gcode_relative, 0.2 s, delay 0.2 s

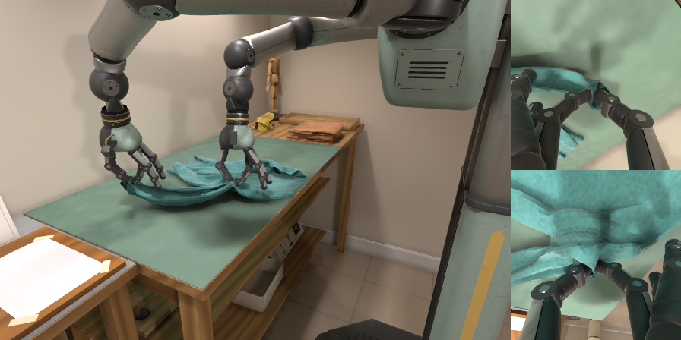R 452 134 883, -4 19 -98, -92 -39 -3, 0, tips 0 -13 145, 23 87 141, 0 5 147, -23 78 145. L 660 300 911, 11 -11 -99, 87 49 4, 0, tips 0 6 145, 23 -78 145, 0 -11 147, -23 -78 145. Base. Camera 36 768 1207, 46 -81 -36, -87 -49 -1

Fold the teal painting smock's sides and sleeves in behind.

T1 G91 G1 X-0.8 Y-4.6 Z11.0 A3.1 B-0.3 C-1.8 S0.0
T2 G91 G1 X0.1 Y-18.1 Z23.6 A2.3 B-0.8 C-1.6 S0.0
